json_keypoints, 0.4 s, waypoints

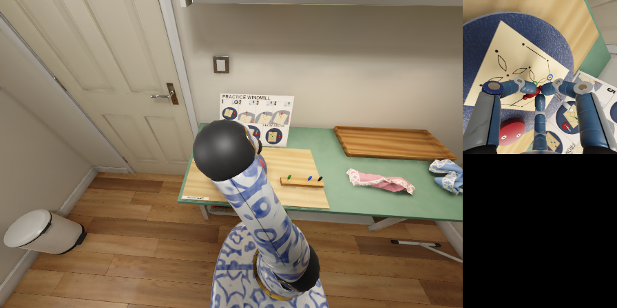R 491 144 902, 38 26 -89, 92 -5 38, 11, tips 0 -15 133, 9 5 132, -12 8 133. Base. Head 0 50. Camera 17 151 1540, 64 0 -77, 0 -100 0
{"arm": {"points": [445.3, 112.3, 1008.3, 477.2, 144.7, 896.2, 505.4, 143.1, 907.9], "thumb": [0.0, -14.7, 133.1], "index": [9.4, 5.2, 131.8], "middle": [-12.3, 7.6, 133.2]}, "base": [0.0, 0.0, 0.000], "head": [-0.001, 0.878]}

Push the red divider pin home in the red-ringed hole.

{"arm": {"points": [446.9, 121.8, 1007.6, 466.2, 145.9, 890.7, 493.2, 147.1, 898.8], "thumb": [0.0, -13.6, 132.1], "index": [8.7, 5.2, 131.8], "middle": [-10.6, 5.0, 131.5]}, "base": [0.1, 0.0, 0.000], "head": [-0.004, 0.879]}
